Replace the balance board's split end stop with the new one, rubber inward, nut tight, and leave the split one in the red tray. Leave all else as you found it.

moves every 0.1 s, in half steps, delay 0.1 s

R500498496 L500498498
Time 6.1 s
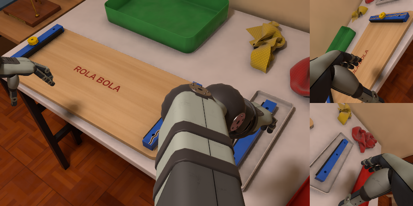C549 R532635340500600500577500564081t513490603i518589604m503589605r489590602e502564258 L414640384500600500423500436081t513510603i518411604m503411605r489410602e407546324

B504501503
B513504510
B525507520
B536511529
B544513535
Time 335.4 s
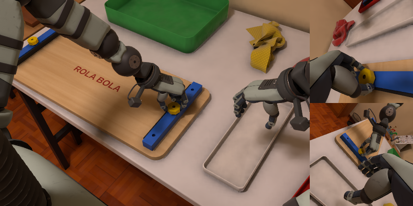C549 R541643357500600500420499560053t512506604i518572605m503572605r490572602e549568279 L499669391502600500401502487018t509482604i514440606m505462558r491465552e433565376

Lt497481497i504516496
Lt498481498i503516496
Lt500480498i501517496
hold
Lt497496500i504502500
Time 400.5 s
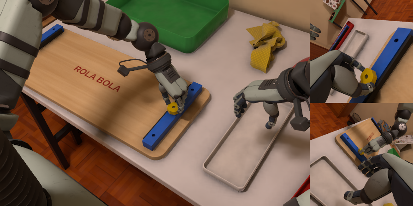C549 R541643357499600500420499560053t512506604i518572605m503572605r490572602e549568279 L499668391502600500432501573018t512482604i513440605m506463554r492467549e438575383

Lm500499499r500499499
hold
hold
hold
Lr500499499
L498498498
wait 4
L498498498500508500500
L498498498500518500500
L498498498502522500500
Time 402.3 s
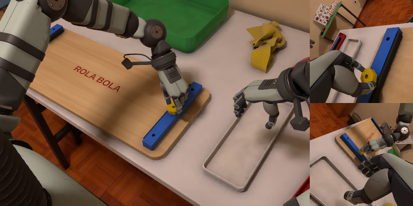C549 R541643357500600500420499560053t512506604i518572605m503572605r490572602e549568279 L499668391502600500451501587018t515481604i512440605m506462553r492464547e441578383

L498498498500522500500t496487497
L498498498500522500500
L498498498502522500500t494487497
L498498498502520500500
hold
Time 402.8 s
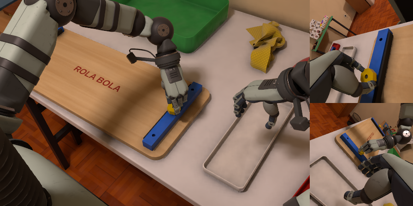C549 R541643357500600500420499560053t512506604i518572605m503572605r490572602e549568279 L499668391502600501469500595017t516481604i512440605m506462553r492464547e444581383

Lt493488497i503516496
hold
hold
Lt494491498i502511498e510510500
Lt498497500i501503500
Lt500501500i500499500
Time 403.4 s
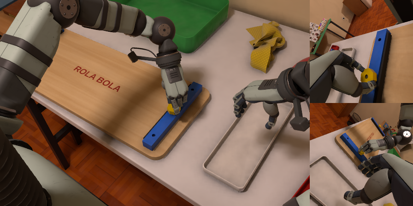C549 R541643357499600500420499560053t512506604i518572605m503572605r490572602e549568279 L499668391502600501472500596017t516481604i512440605m506462553r492464547e446582383

hold
Lt500501500i500499500
hold
Lt500503500i500497500
Lt500503500i500496500
Li500497500
Lt498502500m500501504r500501504
Li501500500m500502506r500502505
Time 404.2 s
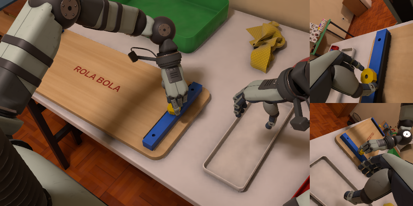C549 R541643357500600500420499560053t512506604i518572605m503572605r490572602e549568279 L499668391502600500472500596024t516485605i512435605m506462553r492464547e446582383

Lt497501500m500502506r500502506
Lm500500505r500501504
Lm500500504r500501503
Lr500500502
hold
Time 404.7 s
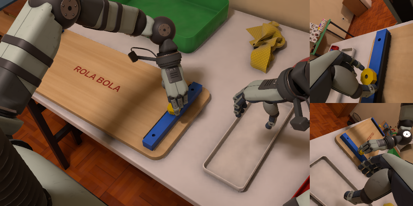C549 R541643357500600500420499560053t512506604i518572605m503572605r490572602e549568279 L499668391502600500472500596025t513487605i513435605m506464561r492466554e446582383

hold
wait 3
L498502498500490500500t500501500i500499500
L498504498498480502500
L498504500498478502500
L498504500500480502500i500499500
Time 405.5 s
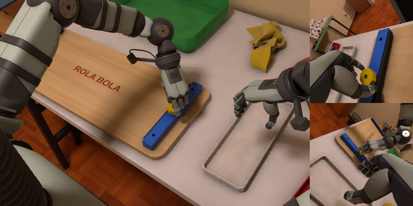C549 R541643357499600500420499560053t512506604i518572605m503572605r490572602e549568279 L499669391501600500465501594025t513487605i513435605m506464562r492466555e445582383

L498502498500486500500
hold
hold
L498498500t500498500i500502500
Lt500495500i500505500
Li500505500
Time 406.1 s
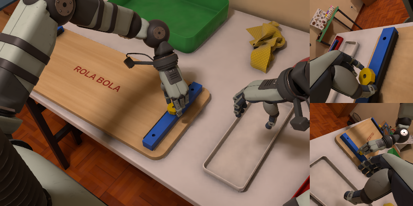C549 R541643357500600500420499560053t512506604i518572605m503572605r490572602e549568279 L499669391501600500455501590026t513487605i513434605m506464562r492466555e444581383

Lt499495500i500505500
Lt499496500i500506500
Lt500496500i500501500
Lt501494499i501507499
Lt502483495i503518494m500500498r500500498
Lt502472490i504529489m500500497
Lt503471489i505530488r500500498
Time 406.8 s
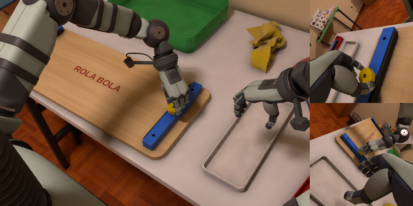C549 R541643357499600500420499560053t512506604i518572605m503572605r490572602e549568279 L499669391501600500455501590016t513481604i513440605m506464561r492466554e444581383

Lt503470489i503530488m500500497r500500498
Lm500500497r500500498
Lr500500498
Lm500500497r500500498
hold
Lm500500497r500500498
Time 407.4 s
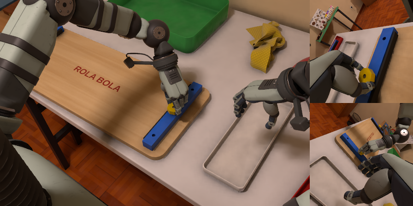C549 R541643357500600500420499560053t512506604i518572605m503572605r490572602e549568279 L499669391501600500456501590015t512480604i512441605m506464556r492466551e444581383

L500498500500504500500
L500498500500508500500
L498498498500510500500m500499499r500499498
L498498498500510500500
L498498498500510500500
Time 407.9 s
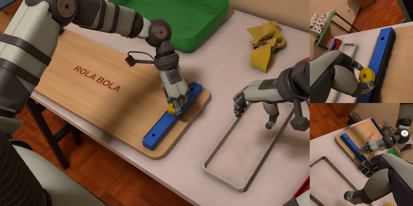C549 R541643357499600500420499560053t512506604i518572605m503572605r490572602e549568279 L499669391501600500461501592016t514480604i512441605m506463553r492465548e445582383

L498498498500512500500
L498498498500512500500t501471489r500499499
L498498498500510500500
L496498498500510500500
L496498498500512500500
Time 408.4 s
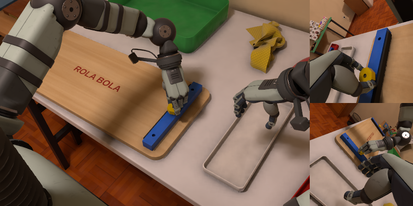C549 R541643357499600500420499560053t512506604i518572605m503572605r490572602e549568279 L499669391500600500470500596016t516480604i512441605m506463553r492464547e446583383

L496498498500512500500
L496498498500510500500t498471489
L496498498500510500500
L496498498500512500500t496471489i506530488
L496498498500510500500
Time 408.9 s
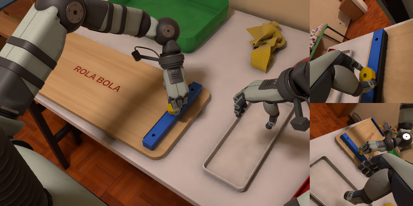C549 R541643357499600500420499560053t512506604i518572605m503572605r490572602e549568279 L499669391501600500480500598015t518480604i512441605m506463553r492464547e448585383

L496498498500506500500
L494498498500506500500t494472489i506531487
hold
L496498498500506500500
hold
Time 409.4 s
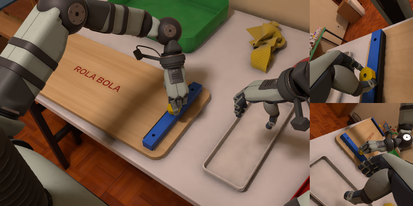C549 R542643357499600500420499560053t512506604i518572605m503572605r490572602e549568279 L499669391501600500484500599015t518479604i512440605m506463553r492464547e448586383

L494498498500506500500t493472489
hold
L494498498500506500500t492472489
L496498498500500500500
Lt491472489
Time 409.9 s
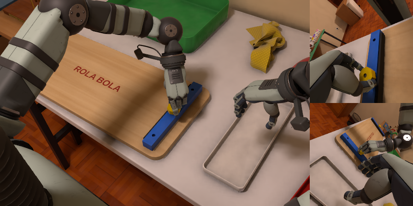C549 R542643357499600500420499560053t512506604i518572605m503572605r490572602e549568279 L499669391501600500486500599015t518480604i512441605m506463553r492464547e449587383

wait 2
Lt490472488
Lt493479493i504523492
Lt497494499i501507499
Lt500501500i500499500
hold
Lt499501500
Li500500499
Lt499503500i500498500
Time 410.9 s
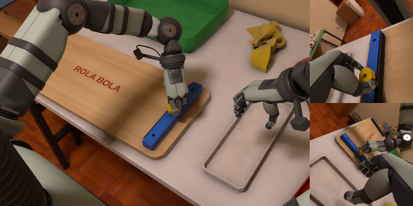C549 R541643357500600500420499560053t512506604i518572605m503572605r490572602e549568279 L499669391501600500486500599019t518482605i512438605m506463553r492464547e448586384

Lt498508500i501493500m500501503r500501503
Lt496511499i501489500m500500505r500501504
Lt496511500i501489500r500501504
Lt497507500i500495500m499500505r500501505
Lt498503500i500499500m499500505r500501504
Lr500501504
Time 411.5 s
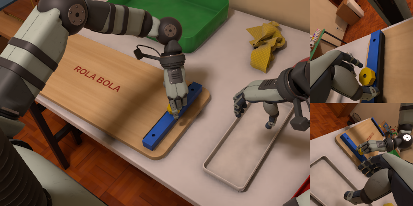C549 R541643357500600500420499560053t512506604i518572605m503572605r490572602e549568279 L499669391501600500486500599037t514494604i513426605m506463558r492465551e448587384

Lm500500502
hold
hold
L498482498t500502500i500499500
L498464498t500505500i500495500
L498452498t500509500i500492500
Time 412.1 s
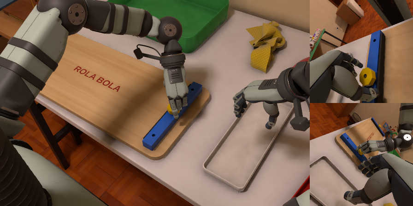C549 R541643357499600500420499560053t512506604i518572605m503572605r490572602e549568279 L499668391501600500486500599037t513494604i512427605m505463562r492466555e448586383

L498448500t500511500i500490500
L494454502500494500500t500511499i500490499
L490464504500488500500t500508499i501492499
L486472506500480500500
L482474508500474500500i500498499
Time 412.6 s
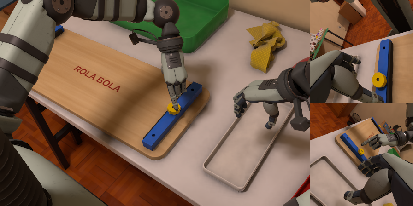C549 R541643357499600500420499560053t512506604i518572605m503572605r490572602e549568279 L498656392501600500481500598058t513508604i512413604m505463562r492466555e443579383

L476476510500470500500
L474480512500466500500
L472482512500464500500
L470482514500464500500i500497499
L472482514500466500500
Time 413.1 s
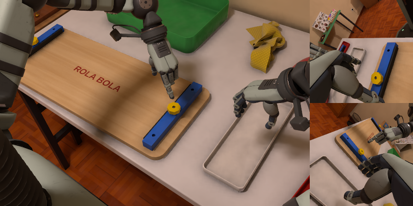C549 R541643357499600500420499560053t512506604i518572605m503572605r490572602e549568279 L492650395501600500453500588059t513510603i513414605m505463562r492466555e434570381

L472480514500468500500
L470482514500470502500
L470482514500472502500
L470484514500472500500
L468484514500472500500
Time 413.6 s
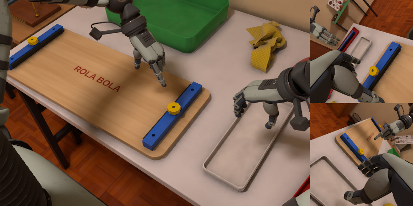C549 R541643357499600500420499560053t512506604i518572605m503572605r490572602e549568279 L484645400500600500429500570060t513510603i513412604m505463562r492466555e424563378

L464484514500472500500
L464484514500472500500
L464484516500472500500
L462486516502472500500
L460486516502472500500
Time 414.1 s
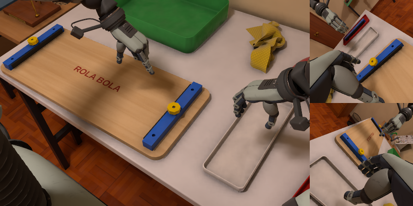C549 R541643357500600500420499560053t512506604i518572605m503572605r490572602e549568279 L475641404500600500412500548060t513510603i513412604m505463562r492466555e414558373

L458488516500474500500
L466490514500480500500
L476492510500484500500
L488496504
hold
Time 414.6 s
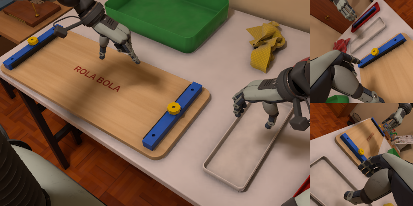C549 R541643357500600500420499560053t512506604i518572605m503572605r490572602e549568279 L466639409500600500404500527060t513510603i513412604m505463562r492466555e407555369

hold
hold
hold
hold
hold
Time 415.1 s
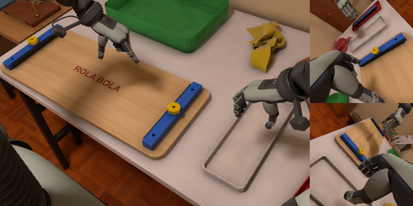C549 R541643358500600500420499560053t512506604i518572605m503572605r490572602e549568279 L465639409500600500404500527060t513510603i513412604m505463562r492466555e407555369

hold
hold
hold
hold
hold
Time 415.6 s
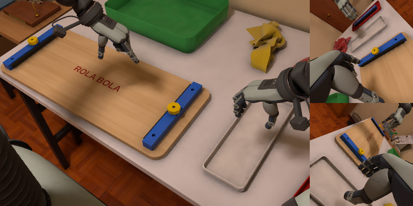C549 R541643357500600500420499560053t512506604i518572605m503572605r490572602e549568279 L465639409500600500404500527060t513510603i513412604m505463562r492466555e407555369

done
